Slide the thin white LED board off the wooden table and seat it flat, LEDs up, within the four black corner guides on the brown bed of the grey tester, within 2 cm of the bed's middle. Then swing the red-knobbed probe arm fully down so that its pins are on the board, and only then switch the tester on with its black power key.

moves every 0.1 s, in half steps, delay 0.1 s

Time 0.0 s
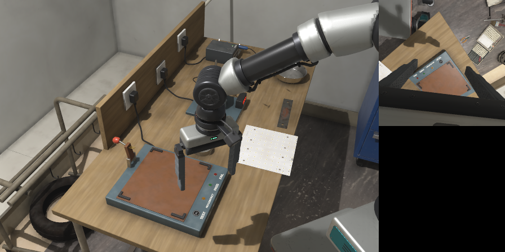C540 R509680411500600500408500462128e584565396

hold
R501500503
R500504515502502501500
R499510536507506503500
R500516565512512503500
R502520593517516505500e493508519
R505524620521520506500e493508529
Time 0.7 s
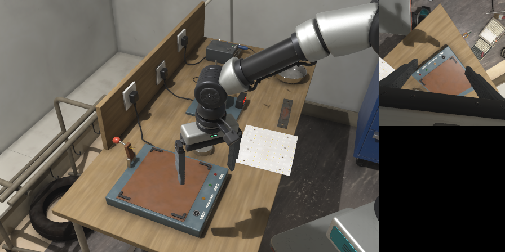C540 R509682418499600505406501466128e584566396

R510528644527522508500e493510534
R517532666531524510500e492512538
R527532683534526511500e492516542
R537530697535528514500e494518549
R549532704535526516500e494520554
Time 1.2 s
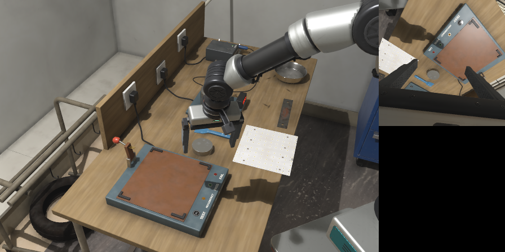C540 R513688453495596527401499484128e582568404

R561532706534524518500e498520559
R574536701532520517500e500524565
R585540690528518517500e505526569
R598548672521514519500e511528571
R609556650512510520500e518530574
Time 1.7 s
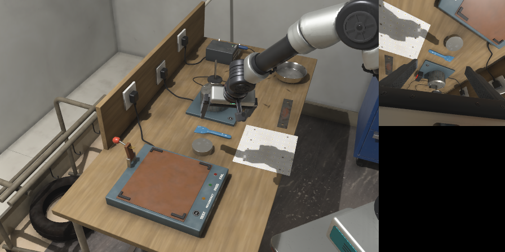C540 R528697498490586549401489500128e582574419

R613566624502504522500e525532579
R607576594492498525500
R584576559484488530500e540538584
R550564530478478534500e547538578
R522544511475470537500e554538575
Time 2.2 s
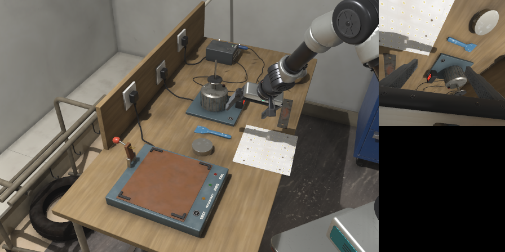C540 R550712521473584546405470500128e589581437

R520524508476468540500e567538576
R543506517478472541500e582538575
R570496525479478537500e594538571
R592490529481484531500e603538562
R605488524485486528500e604536552
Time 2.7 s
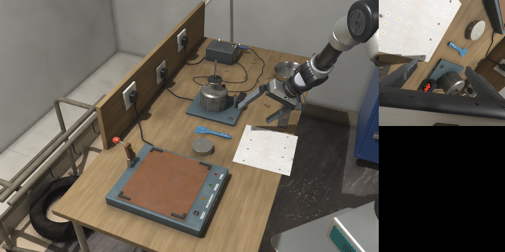C540 R559716525442578523419443489128e604590454

R613488514486488525500e606534542
R618488501485488522500e603534534
R617486492483490521500e599532526
R615486485484492519500e594530517
R609488478485492518500e586528512
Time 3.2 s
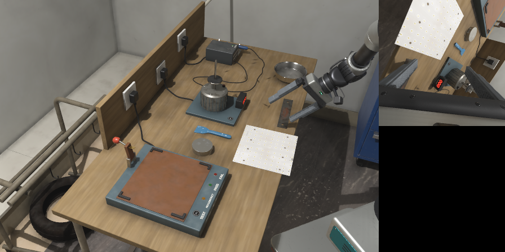C540 R585713526427568508431428490128e627597463

R600488475488494515500e579526507
R591490471489494513500e572522502
R582490472489496511500e565520500
R570492474490496509500e552518499
R556494479491496507500e542516497
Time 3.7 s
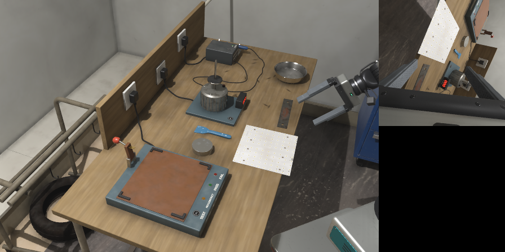C540 R607711520420560499440420495128e645602464

R541494484493496506500
R526496489
R513498494
hold
hold
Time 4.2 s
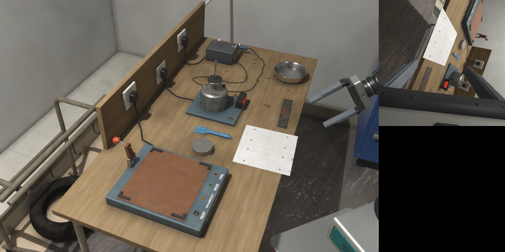C540 R614709517418558495443418496128e651605464

R498506499499500504495
R496514499499500508482
R494528500500500517500
R492540499499500523481
R487554499499502530500
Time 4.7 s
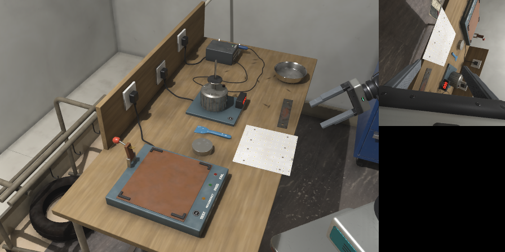C540 R613713517415552495448415497100e653609465

R486562499497502535481
R484568498497502540500
R486570499497500540481
R486570499499500540500
R486566499498502538486
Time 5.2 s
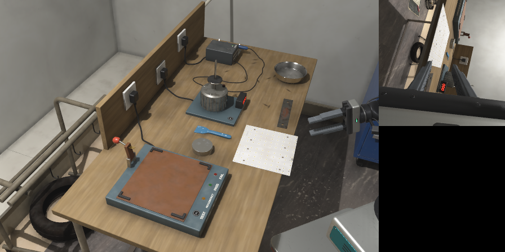C540 R610727517404526494474404499053e661636469

R487560499499502536500
R490552498498502532496
R494540500499502523500
R496526499499502514500
R498512499
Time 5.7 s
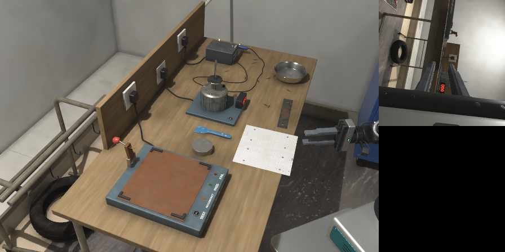C540 R608739516400502494498400500036e662670465

hold
hold
hold
R496500500500500500503
R489500500500500500494
R479500498
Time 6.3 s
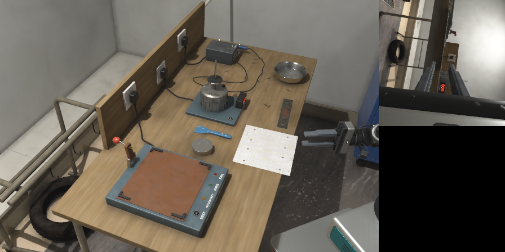C540 R607740516400500494500400500039e661674464

R472500500500500500491
R467500498
R467500498e495492507
R473500498
R481500499
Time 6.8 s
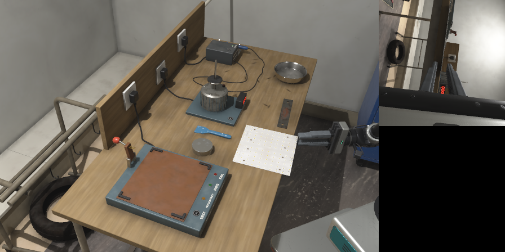C540 R601740516400500494500400500026e659672466

hold
R496500500500500500503
hold
R500500500500500500472
hold
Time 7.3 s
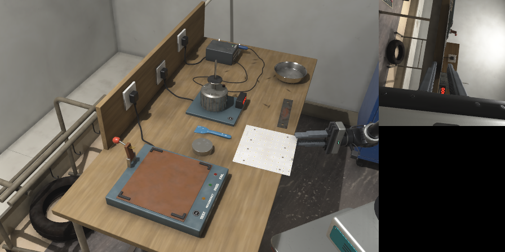C540 R599740516400500494500400500029e659671466

hold
hold
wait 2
R505500493500506500500
R509500482500512500500
R518500466500524500500
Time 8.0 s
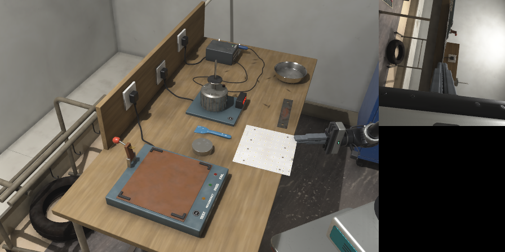C540 R599740516400500495500400500001e659670466

R523500451500534500500
R528500440500542500500
R526500435500544500500
R517500434500542500500
R510500435500542500500e574482454
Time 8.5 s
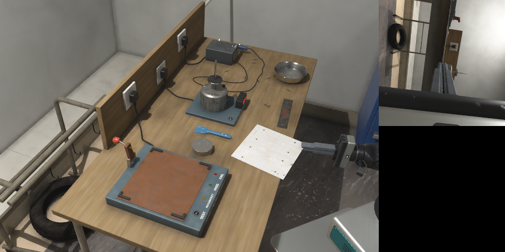C540 R604740505403500523500400500001e674656463

R503500437500542500500e568494452
R498500439500542500500e563514448
R490498443499542502500e555526448
R487500446499542502500e546544447
R484500448500544500500
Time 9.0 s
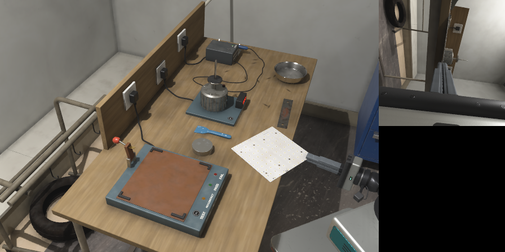C540 R604740492416501555500400500001e689655452

R481500450500544500500
R477500454500544500500
R473500459502542501500
R465500463502542501500
R460500469500542500500
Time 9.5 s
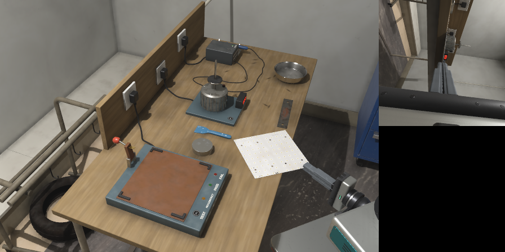C540 R600740481441500581500400500001e696672439

R460498476500536500500
R465498484500530500500e454582486
R470500488501524503500e413548558
R474502490499522502500e374520614
R476502491500518500500e354502626
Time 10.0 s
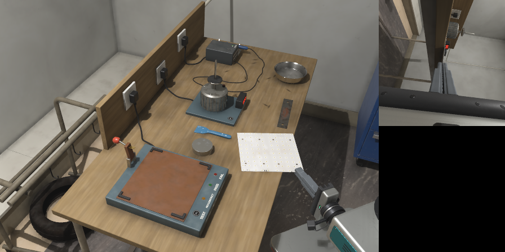C540 R592740476466500594500400500001e687693434

R480500490500514500500e375496595
Re421496553
R494500498500502500534
hold
hold
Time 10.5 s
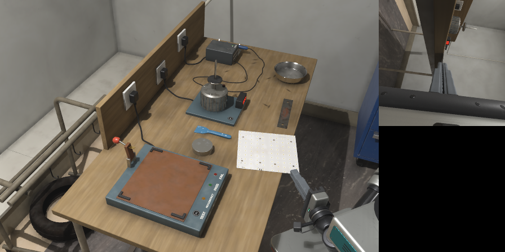C540 R589740474476500597500400500007e664694452

hold
hold
hold
R501500503500494500500e511490500
R502500505500488500500e525478501
R506498513500478500500e541458505
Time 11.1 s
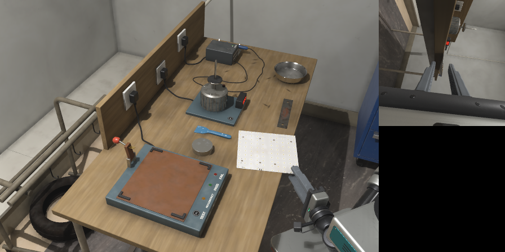C540 R588740474474500597500400500035e665693452

R508498518500468500500e543436517
R511500521500462500500e533416530
R515500523500458500500
R515500523500458500500
R515500523500458500500
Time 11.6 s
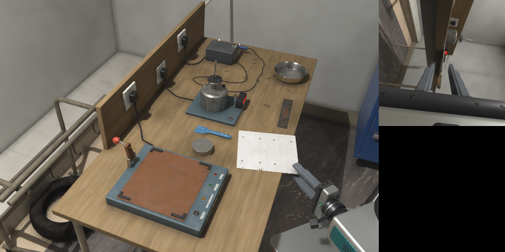C540 R590740478452500588500400500035e672679456

R513502522500458500500
R512502524498458499500
R512500524498458499500
R513500522501458498500
R513500522501458498500
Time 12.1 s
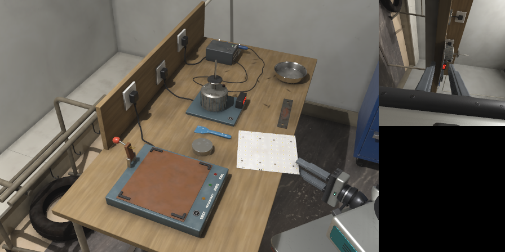C540 R593740483426500568500400500035e671661463

R515500523500458500500
R512500524500458500500
R512500524500458500500
R513500522500458500500
R513500522500458500500
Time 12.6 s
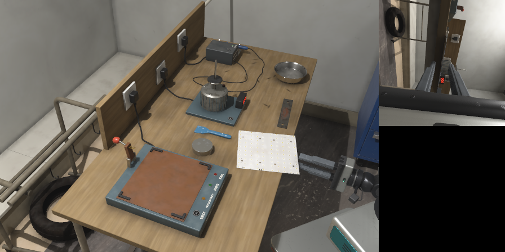C540 R596740488408500540500400500035e666652467

R513500522500460500500
R513500522500460500500
R513500522500460500500
R512500524500458500500
R512500524500460500500
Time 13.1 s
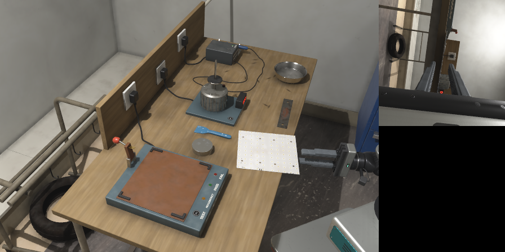C540 R600740493400500509500400500035e659654470

R513500522500462500500
R509500514500470500500
R505500510500480500500
R502500505500490500500
hold
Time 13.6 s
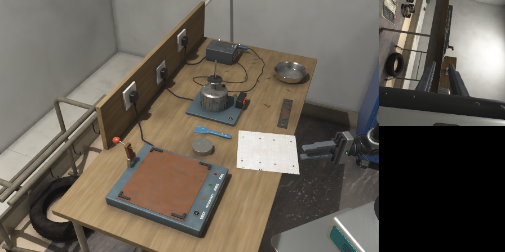C540 R602740497402500481500400500035e653664470

hold
hold
R496500499500500500503
R490500498500500500495
R480500496
R472500495500500500489
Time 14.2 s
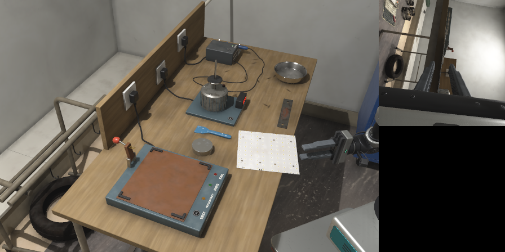C540 R601740498402500480500400500037e653665470

R467500496
R467500496
R474500496
R480500496500498500500
hold
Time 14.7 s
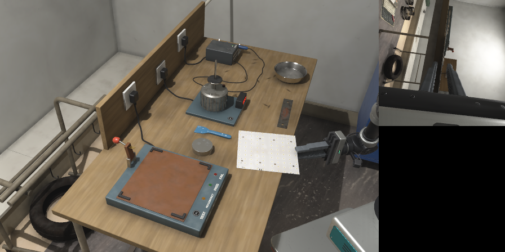C540 R595740497402500480500400500026e649663471

R496500500500500500503
R500500500
R500500500500500500475
hold
hold
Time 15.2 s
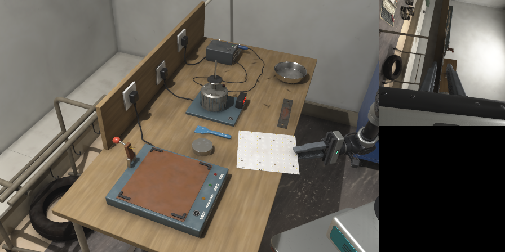C540 R593740496402500479500400500026e649663471

hold
hold
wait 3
R506498500
R513498499
R527494498
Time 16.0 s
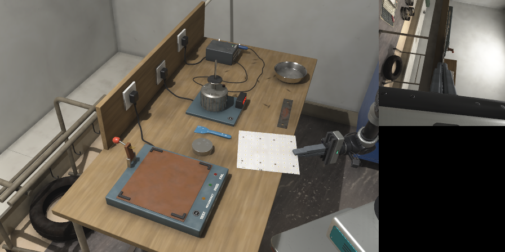C540 R594740496402500479500400500001e649663471

R534488494
R538470491e529468498
R534450490e537448499
R523422490e538422502
R515404489
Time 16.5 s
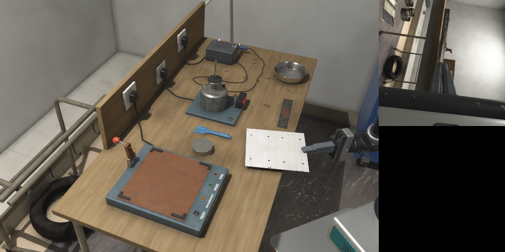C540 R601734495402501479499400500001e653658471

R506400490
R504406491
R503428493
R502450494
hold
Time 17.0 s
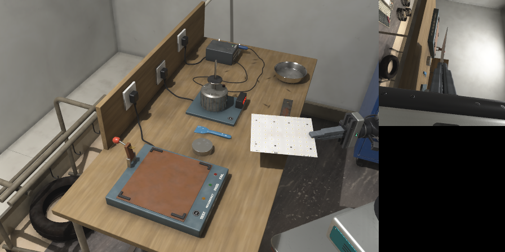C540 R603714493402501479499400500001e656636471

R500490500
hold
R500498500501500503500
hold
hold
R489498500499502502500
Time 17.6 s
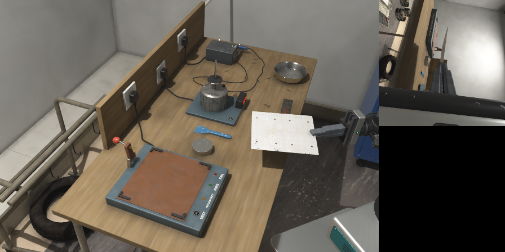C540 R603712493402501479499400500001e656634471

R477494504499508502500
R455488506501514503500
R434482509501522503500
R410478510499530502500
R394476512500536500500
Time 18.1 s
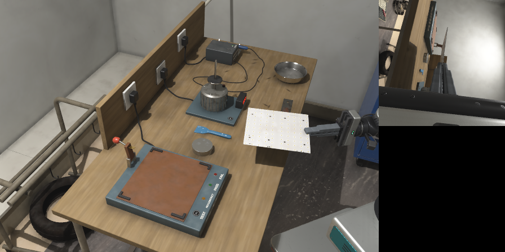C540 R596711494401500487500400500001e654630471

R383472512500538500500
R380472509498538499500
R379472506498538499500
R380474500499538497500
R379476496499538497500
